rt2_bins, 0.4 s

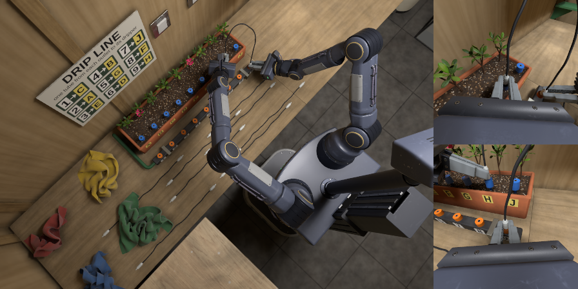R 599 -188 61, 82 29 -50, 34 -94 0, 11. L 697 -103 126, 50 -72 -49, -82 -57 0, 11. Base. Camera 275 393 1307, 14 -15 -98, -72 -69 0

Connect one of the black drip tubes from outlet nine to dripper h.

0 128 128 126 128 128 128 255 128 128 125 128 128 128 255 128 128 128
